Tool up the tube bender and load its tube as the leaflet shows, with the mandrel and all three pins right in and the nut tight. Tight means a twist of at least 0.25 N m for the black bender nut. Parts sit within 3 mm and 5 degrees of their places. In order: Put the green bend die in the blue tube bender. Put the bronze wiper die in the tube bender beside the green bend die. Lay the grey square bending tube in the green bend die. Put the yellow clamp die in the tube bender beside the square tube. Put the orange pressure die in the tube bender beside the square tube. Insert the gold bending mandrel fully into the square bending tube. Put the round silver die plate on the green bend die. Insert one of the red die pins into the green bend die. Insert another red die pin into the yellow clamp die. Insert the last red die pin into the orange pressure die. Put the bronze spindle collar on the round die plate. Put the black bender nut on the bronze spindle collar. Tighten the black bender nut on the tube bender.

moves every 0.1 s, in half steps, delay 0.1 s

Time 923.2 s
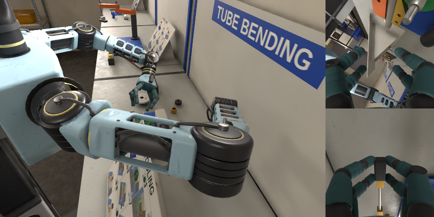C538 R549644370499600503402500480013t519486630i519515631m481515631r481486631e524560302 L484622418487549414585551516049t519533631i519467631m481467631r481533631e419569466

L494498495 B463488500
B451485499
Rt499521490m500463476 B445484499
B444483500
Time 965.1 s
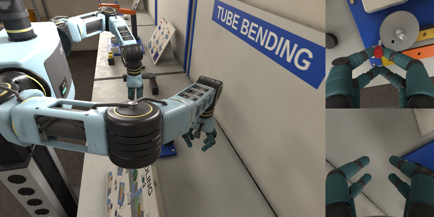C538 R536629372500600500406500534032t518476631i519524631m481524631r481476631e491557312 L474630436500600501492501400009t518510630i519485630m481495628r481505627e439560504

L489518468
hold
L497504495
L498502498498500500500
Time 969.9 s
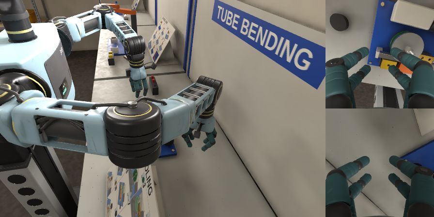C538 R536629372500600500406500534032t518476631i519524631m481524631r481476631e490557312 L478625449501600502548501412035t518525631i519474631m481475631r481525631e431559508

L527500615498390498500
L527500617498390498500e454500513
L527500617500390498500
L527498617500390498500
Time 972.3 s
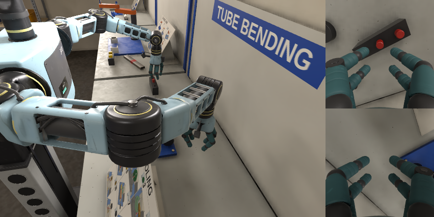C538 R536629372500600500406500535032t518476631i519524631m481524631r481476631e490557312 L496643520500600500531500595035t518525631i519474631m481474631r481525631e422565512

L501548496502500500500
L499548496
L498536498t500495500i500505500m500505500r500495500
L498522498
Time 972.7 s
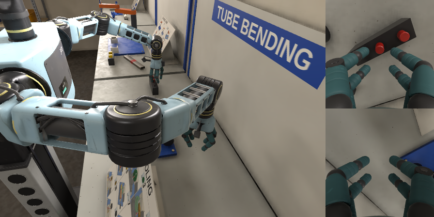C538 R536629372500600500406500534032t518476631i519524631m481524631r481476631e490557312 L496650520500600500531500595034t518525631i519474631m481474631r481525631e424567511

Lt500495500i500505500m500505500r500495500
Lt500495500i500505500m500505500r500495500
Lt500495500i500505500m500505500r500495500
Lt500495500i500505500m500505500r500495500
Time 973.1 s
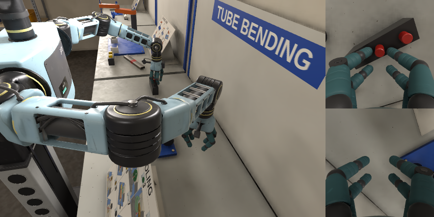C538 R536629372500600500406500534032t518476631i519524631m481524631r481476631e490557312 L496652520500600500531500595021t518518631i519481631m481481631r481519631e425568511

Lt500495500i500505500m500505500r500495500
Lt500495500i500505500m500505500r500495500
Lt501500500i500503500m500505500r500495500
Lt500496498i500507497m500506498r500494498
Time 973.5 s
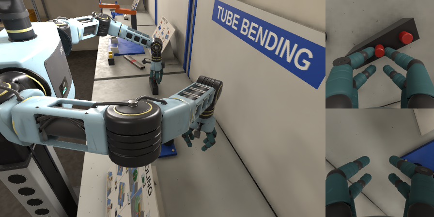C538 R536629372500600500406500535032t518476631i519524631m481524631r481476631e490557312 L496652520500600500531500595013t518514631i519485632m481486631r481513631e425568511

Lt500486494i500521490m500518491r500482491
Lt500478488i500532481m500528482r500472482
Lt500476487i500535478m500527481r500473481
Li500536477m500526482r500474482
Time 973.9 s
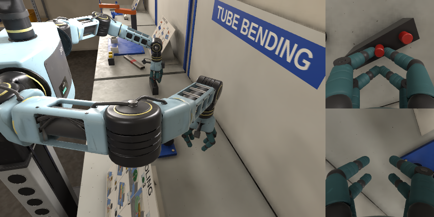C538 R536629372500600500406500534032t518476631i519524631m481524631r481476631e490557312 L496652520500600500531500595009t519512630i519486631m481495628r481505628e425568511

L498488498t500480489i500533480m500523485r500477485
L498474498t500485494i500525487m500515492r500485492
L498450498t500490496i500518492m500508496r500492496
L496424497
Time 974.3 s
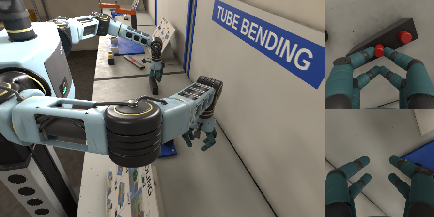C538 R536629372500600500406500534032t518476631i519524631m481524631r481476631e490557312 L496650520500600500531500595009t519512630i519486631m481495628r481505628e425568511

L497402493
L492390483500504500500t500487495i500522490m500513494r500488494
L480406446500516500500t500484493i500525487m500516491r500484491
L466430406500530500500t500482492i500528485m500519489r500481489
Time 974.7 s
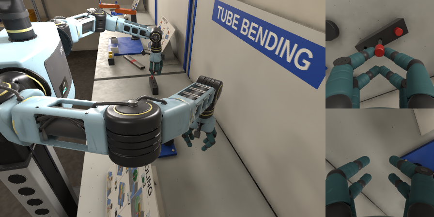C538 R536629372500600500406500535032t518476631i519524631m481524631r481476631e490557312 L496639519500600501532499595009t518512630i519486631m481494628r481506628e421564512

L452460372500540502500t500480490i500531481m500522486r500478486
L445480352500546502500t500478488i500534478m500525483r500475483e475492506
L442492344498550502500t500477487i500536477m500526482e485494506
L441498340498552502500t500478488e495496503
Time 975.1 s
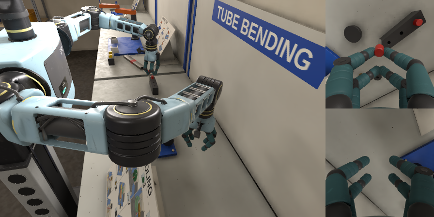C538 R536629372500600500406500535032t518476631i519524631m481524631r481476631e491557312 L489630500501600501550498586008t518511630i519487631m481495628r481505628e415562514

L441498340498552502500t500478488r500474482e508498499
L439500339498552502500e523500497
L439498339498552502500e536500491
L439500339498552502500e553496486
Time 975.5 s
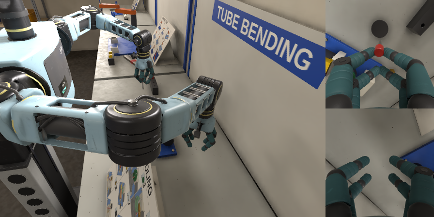C538 R536629372500600500406500535032t518476631i519524631m481524631r481476631e491557312 L481630476501600501572498569008t518511630i519487631m481495628r481505628e414562514

L439500339498552502500
L439500339498550502500
L439500339498550502500
L441502341498550502500
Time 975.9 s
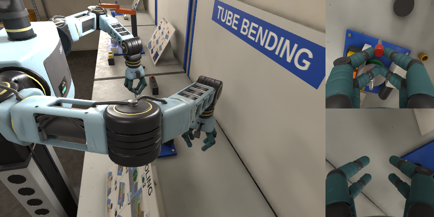C538 R536629372500600500406500534032t518476631i519524631m481524631r481476631e491557312 L472630452501600501588499548008t518511630i519487631m481495628r481505628e423561512

L445512356498546502500e614506438
L452522376498540502500e605506437
L464530414498528502500
L477532450
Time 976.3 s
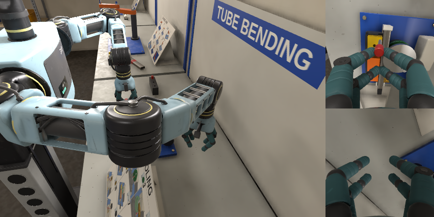C538 R536629372500600500406500534032t518476631i519524631m481524631r481476631e491557312 L464632431501600501597499526008t518511630i519487631m481495628r481505628e441562503

L489524478
L493514493
Lt500483492i500529483m500519488r500481488
Lt500489496i500521490m500511495r500489495
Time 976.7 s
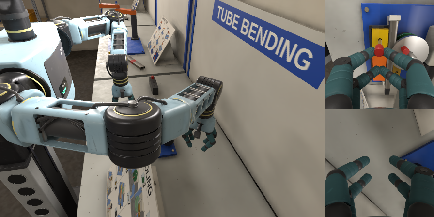C538 R536629372500600500406500534032t518476631i519524631m481524631r481476631e491557312 L463635426500600500598500521008t518511630i519487631m481495628r481505628e446564499

Lt500491497i500518492m500508496r500492496
hold
L498500500
L500504498500500502500
